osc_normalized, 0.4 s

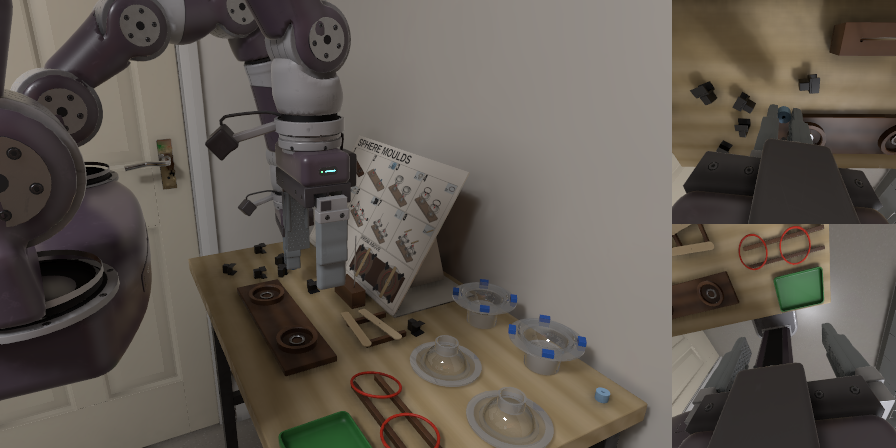R 319 -143 264, 0 0 -100, 0 -100 0, 94. L 425 274 61, 1 0 -100, -15 -99 0, 17. Base. Camera 155 -595 483, 37 86 -35, 92 -39 -1

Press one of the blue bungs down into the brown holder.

[-0.001, -0.002, 0.000, 0.000, 0.000, 0.000, -1.00, -0.343, -0.212, -0.049, 0.000, 0.000, 0.000, 1.00, 0.000, 0.000, 0.000]
